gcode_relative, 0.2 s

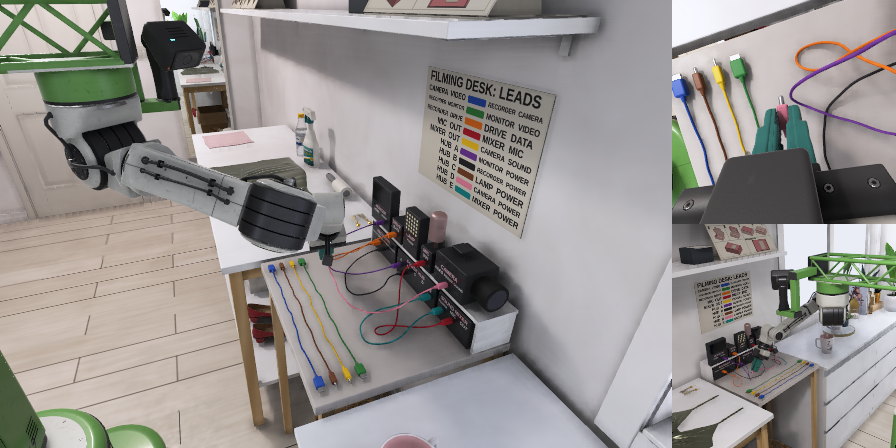R 768 93 884, 11 49 -87, 99 -14 5, 11. Base. Camera 473 -799 1492, 30 82 -48, 94 -35 -1

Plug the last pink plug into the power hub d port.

G91 G1 X4.2 Y-13.4 Z5.8 A-0.1 B-1.3 C-6.8 S0.3
